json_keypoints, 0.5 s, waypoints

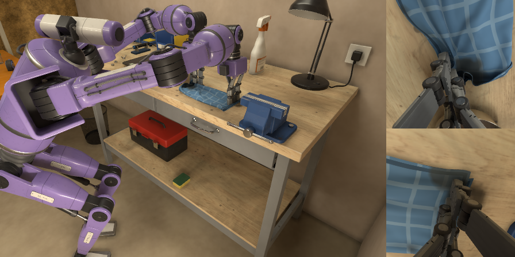R 735 25 918, 10 -10 -99, 69 -71 14, 0. L 592 184 937, 0 0 -100, -75 -66 0, 0. Camera 517 -917 1397, 5 83 -55, 100 -6 0
{"right": {"points": [723.0, 37.1, 1036.5, 727.7, 32.6, 916.2, 741.4, 18.3, 919.0]}, "left": {"points": [592.2, 184.0, 1057.2, 584.7, 177.7, 937.2, 599.6, 190.9, 937.2]}}

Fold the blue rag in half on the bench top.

{"right": {"points": [724.3, 37.3, 1030.5, 728.6, 32.5, 910.3, 742.4, 18.3, 913.0]}, "left": {"points": [591.4, 184.1, 1058.1, 583.9, 177.3, 938.1, 598.8, 190.7, 938.1]}}
